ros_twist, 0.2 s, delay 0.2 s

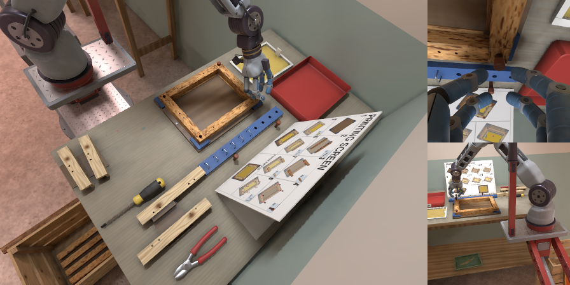R 813 481 907, 50 11 -86, -17 98 3, 28, tips 18 -20 146, 18 23 146, -18 17 146, -18 -17 146. Base. Camera 1036 -15 1505, -27 35 -90, 65 75 10

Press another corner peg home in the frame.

twist: {linear: {x: 0.000, y: 0.000, z: 0.000}, angular: {x: 0.00, y: 0.00, z: 0.00}}
gripper: {position: 0.022}
thumb: {thumb_x: 0.000, thumb_y: 0.011, thumb_z: 0.002}
index: {index_x: 0.000, index_y: -0.010, index_z: 0.000}
middle: {middle_x: 0.000, middle_y: -0.012, middle_z: 0.003}
ring: {ring_x: 0.000, ring_y: 0.007, ring_z: -0.001}
cmd_vel: {linear: {x: 0.000, y: 0.000}, angular: {z: 0.00}}
